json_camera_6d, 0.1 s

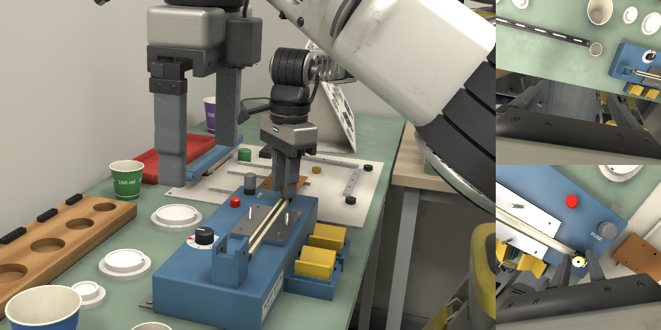R 63 39 1004, -4 95 32, -45 -30 84, 29. L -39 -13 499, -4 95 32, 31 -29 90, 110. Base. Camera 1261, 4 -95 -32
{"right": {"position": [0.063, 0.039, 1.004], "rotation": [-0.890, 0.110, -0.442, -0.454, -0.301, 0.839], "gripper": 0.029}, "left": {"position": [-0.039, -0.013, 0.499], "rotation": [-0.950, -0.136, 0.281, 0.309, -0.293, 0.905], "gripper": 0.110}, "base": [0.000, 0.000, 0.000]}

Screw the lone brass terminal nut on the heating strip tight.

{"right": {"position": [0.063, 0.039, 1.003], "rotation": [-0.886, 0.112, -0.449, -0.461, -0.300, 0.835], "gripper": 0.036}, "left": {"position": [-0.040, -0.013, 0.500], "rotation": [-0.950, -0.136, 0.281, 0.309, -0.294, 0.905], "gripper": 0.110}, "base": [0.000, 0.000, 0.000]}
